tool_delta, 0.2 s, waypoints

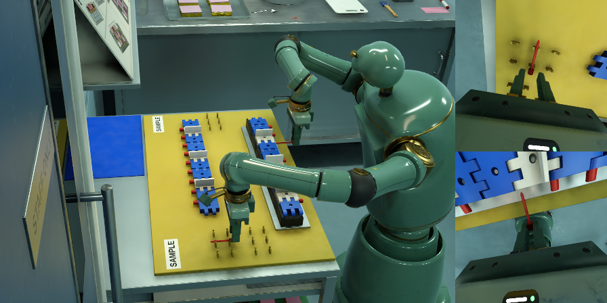R 257 1021 1604, 0 100 -1, -15 1 99, 10. L 56 1031 1160, 0 100 -1, -15 1 99, 25. Base. Camera 1083, 2 56 83, 100 -4 0

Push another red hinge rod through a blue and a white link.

R509501500500499500490 L500500500500501501500 B500500500
